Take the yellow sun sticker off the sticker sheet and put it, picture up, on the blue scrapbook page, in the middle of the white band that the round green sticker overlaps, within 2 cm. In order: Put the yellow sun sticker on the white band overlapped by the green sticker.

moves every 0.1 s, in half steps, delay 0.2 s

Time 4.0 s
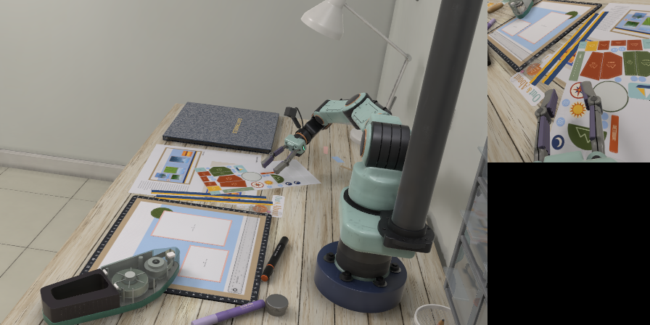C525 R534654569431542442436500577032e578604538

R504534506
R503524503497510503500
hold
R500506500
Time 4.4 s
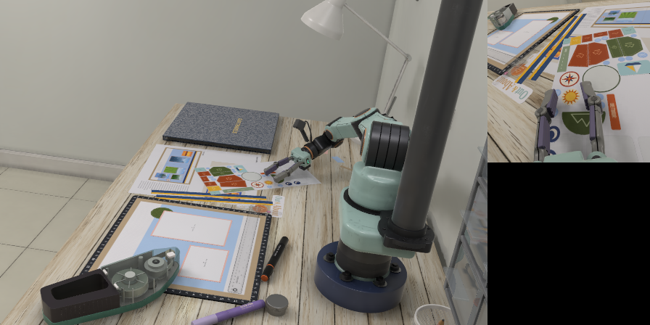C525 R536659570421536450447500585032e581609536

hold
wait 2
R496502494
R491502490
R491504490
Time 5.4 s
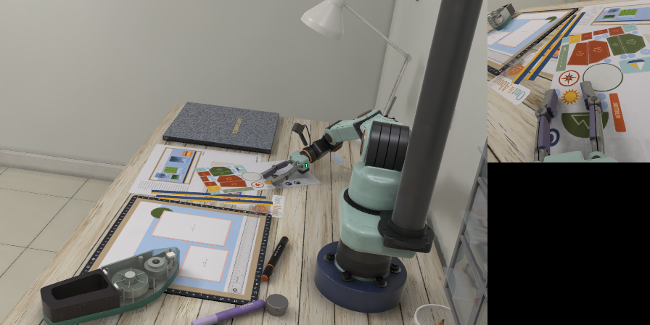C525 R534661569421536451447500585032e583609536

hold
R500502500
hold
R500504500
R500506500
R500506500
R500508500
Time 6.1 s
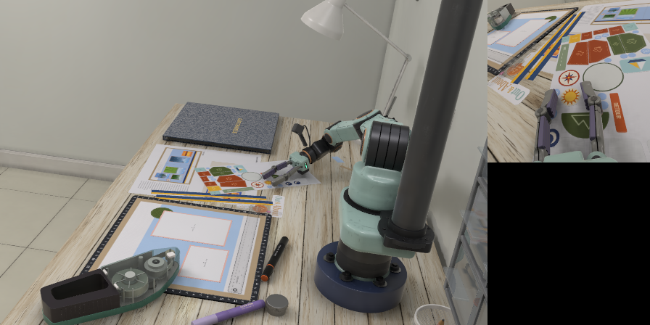C525 R534661569421536451447500585032e582610536

R500510500
hold
hold
hold
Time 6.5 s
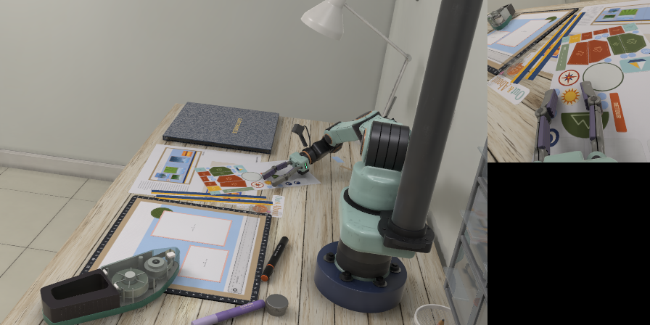C525 R534661569421535451447500585032e582610536

hold
R500510500501506498500
R501510498501510498495
R501510498501514498500
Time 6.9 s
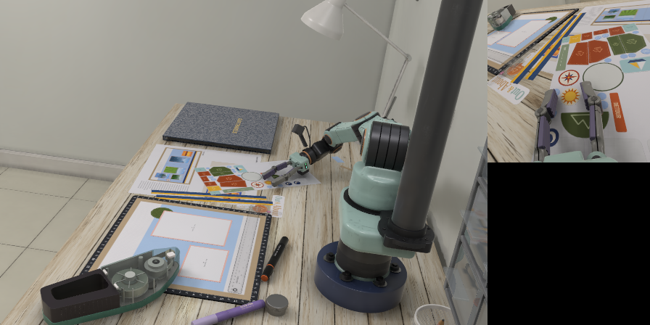C525 R534661569420535451447500585032e582610536

R501510498499516496500
R501510498499518496500
R501510498499518496500
R501510496501518498500
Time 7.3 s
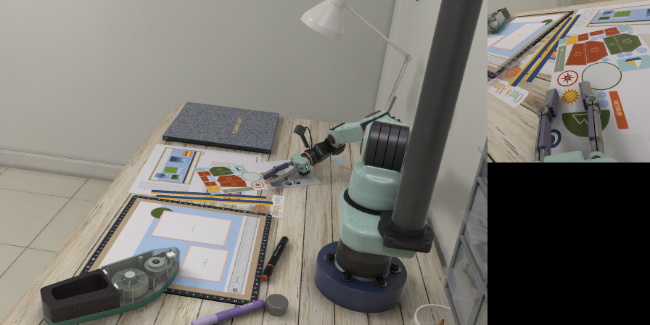C525 R534661569417535456453500588028e588609535

R503510497501518498500
R503510497501518498500
R501510496499518496500
R501510498499518496500
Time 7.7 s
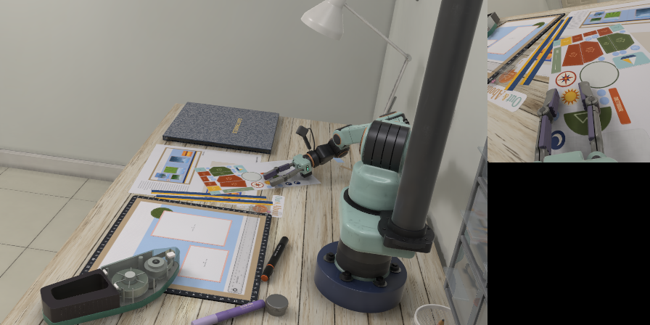C525 R535661569413534464461500592028e595608533

R501510498499518496500
hold
hold
hold
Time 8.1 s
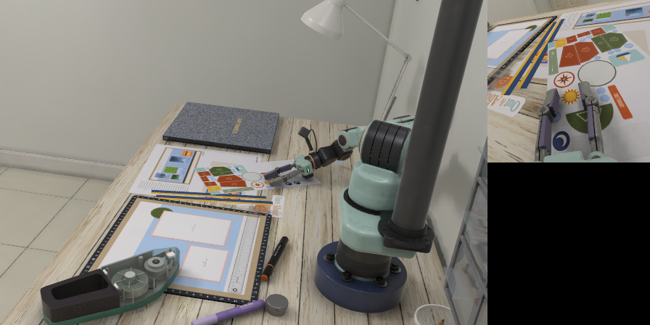C525 R535661568411535471469500595028e601609531

hold
hold
R503506499
R503502499
R503498499
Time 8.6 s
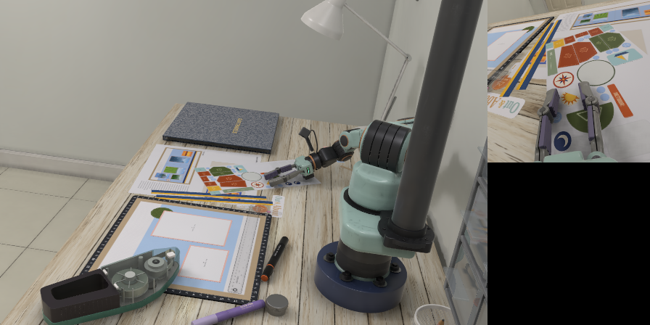C525 R535661568410535472470500595028e602609530

R503494499
R500490500
R500486500
R500486500
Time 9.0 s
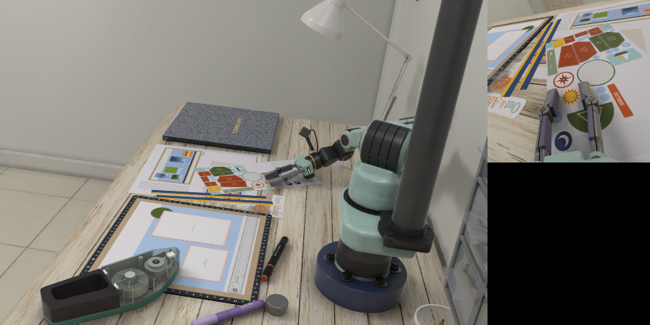C525 R535661568411536473471501596027e603609530

hold
R500496500
hold
hold
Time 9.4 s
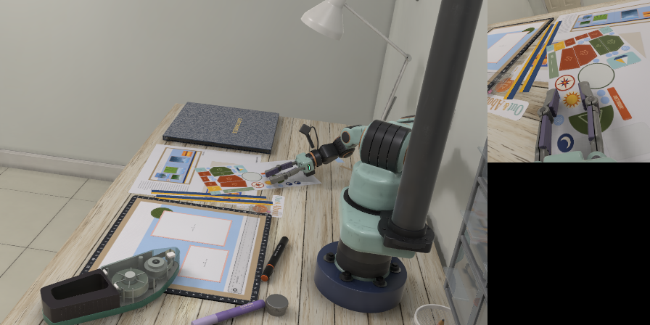C525 R535659568411536473471500596027e604608530

R499502502500486500509
R499504504500472500500
R498506506500460500500
R498504506500456500500
R499502504500464500496
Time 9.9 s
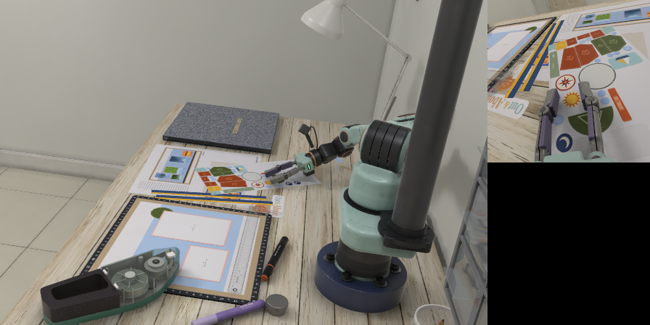C525 R535659569413536466464501593035e596607533

R497502501
R498504499
R500506500
hold
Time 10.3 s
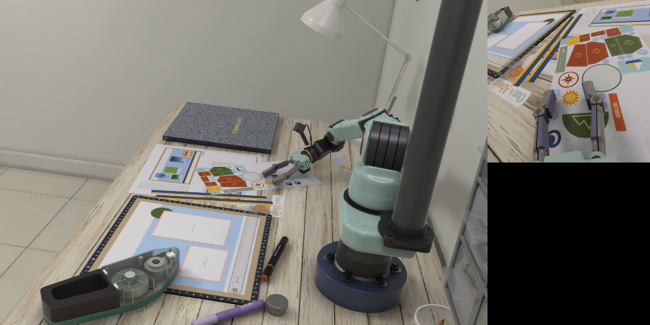C525 R535660569420536451448501585032e583609536

hold
hold
hold
R500502500
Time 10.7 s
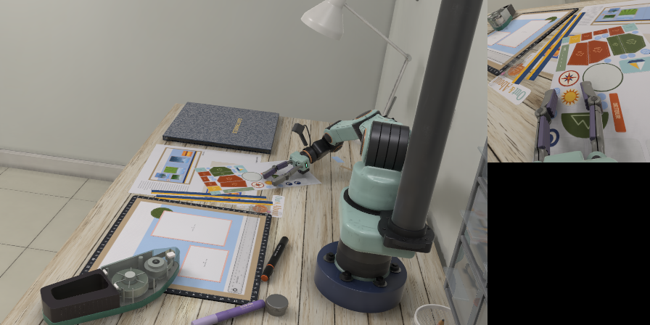C525 R535661569421536450447501585032e582610536

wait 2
R501504498
hold
R500506500
R500508500
hold
